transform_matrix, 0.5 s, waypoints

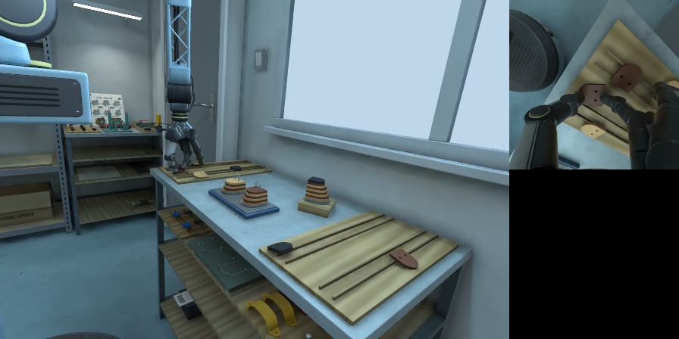R 490 343 37, 0 0 -100, 82 57 0, 26, tips 0 -29 176, 30 107 170, 0 21 178, -30 108 170. Base. Camera 134 -631 307, 57 78 -25, 81 -58 7
matrix: -0.575 0.818 0.002 0.490 0.818 0.575 -0.001 0.343 -0.002 0.001 -1.000 0.037; gripper: 0.026; thumb: 0.000 -0.029 0.176; index: 0.030 0.107 0.170; middle: 0.000 0.021 0.178; ring: -0.030 0.108 0.170
base: 0.000 0.000 0.000

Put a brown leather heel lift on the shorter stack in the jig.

matrix: -0.575 0.818 0.002 0.491 0.818 0.575 -0.001 0.343 -0.002 0.001 -1.000 0.048; gripper: 0.011; thumb: 0.000 -0.022 0.174; index: 0.030 0.100 0.174; middle: 0.000 0.013 0.175; ring: -0.030 0.103 0.172
